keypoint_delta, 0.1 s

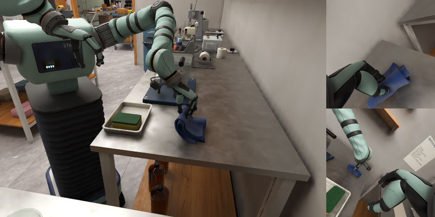R -199 171 568, 28 96 -4, 89 -27 -35, 52, tips 13 7 105, 18 72 105, 4 71 106. L 88 358 610, 0 100 0, -98 1 20, 6, tips 13 -25 106, 19 -43 106, 3 -44 106. Camera 427, 1 48 88, 100 -3 0

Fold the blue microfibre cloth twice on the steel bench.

R500500500496501501504499498t500499500i500500500m500499500 L480516504504499499493500501t501483495i498509497m500504498
